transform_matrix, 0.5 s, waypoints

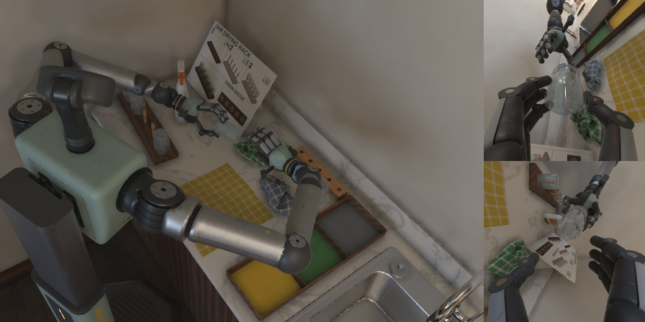R 562 -233 1135, 23 95 -20, -10 22 97, 81, tips 0 -50 145, 23 48 146, 0 48 146, -23 48 146. L 551 -78 1139, 18 -96 -20, -46 10 -88, 54, tips 0 37 145, 23 -28 147, 0 -34 147, -23 -24 146. Base. Camera -400 -730 2320, 56 32 -76, 57 -82 8
right matrix: -0.968 -0.096 0.234 0.562 0.208 0.225 0.952 -0.233 -0.144 0.970 -0.197 1.135; gripper: 0.081; thumb: 0.000 -0.050 0.145; index: 0.023 0.048 0.146; middle: 0.000 0.048 0.146; ring: -0.023 0.048 0.146
left matrix: -0.868 -0.464 0.177 0.551 -0.251 0.101 -0.963 -0.078 0.429 -0.880 -0.204 1.139; gripper: 0.054; thumb: 0.000 0.037 0.145; index: 0.023 -0.028 0.147; middle: 0.000 -0.034 0.147; ring: -0.023 -0.024 0.146
base: 0.000 0.000 0.000

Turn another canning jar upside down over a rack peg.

right matrix: -0.953 0.090 0.291 0.585 0.271 0.684 0.677 -0.305 -0.138 0.724 -0.676 1.123; middle: 0.000 0.049 0.146; ring: -0.023 0.048 0.147
left matrix: -0.746 -0.622 0.238 0.539 -0.586 0.443 -0.679 -0.031 0.317 -0.646 -0.694 1.137; gripper: 0.039; thumb: 0.000 0.024 0.143; index: 0.023 -0.021 0.145; middle: 0.000 -0.027 0.145; ring: -0.023 -0.016 0.144
